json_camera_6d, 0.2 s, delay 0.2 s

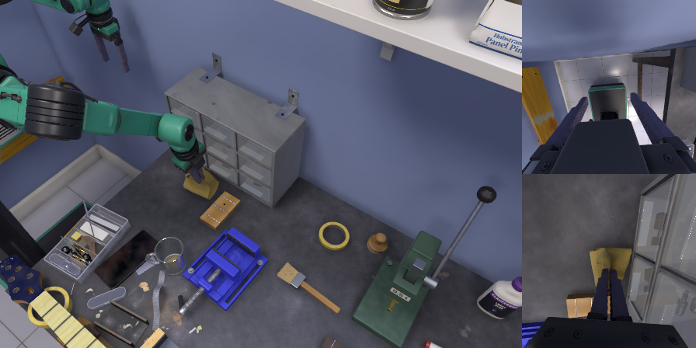R -174 11 1144, 10 50 86, 61 -72 35, 3. L -448 -343 1246, -1 62 79, 81 46 -35, 80. Camera 1704, 1 -62 -79
{"right": {"position": [-0.174, 0.011, 1.144], "rotation": [-0.789, -0.488, 0.373, 0.606, -0.716, 0.347], "gripper": 0.003}, "left": {"position": [-0.448, -0.343, 1.246], "rotation": [0.581, -0.635, 0.509, 0.814, 0.462, -0.353], "gripper": 0.080}}

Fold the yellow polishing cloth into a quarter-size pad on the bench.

{"right": {"position": [-0.174, 0.019, 1.157], "rotation": [-0.790, -0.485, 0.375, 0.608, -0.703, 0.370], "gripper": 0.000}, "left": {"position": [-0.448, -0.343, 1.246], "rotation": [0.581, -0.636, 0.508, 0.814, 0.461, -0.354], "gripper": 0.080}}
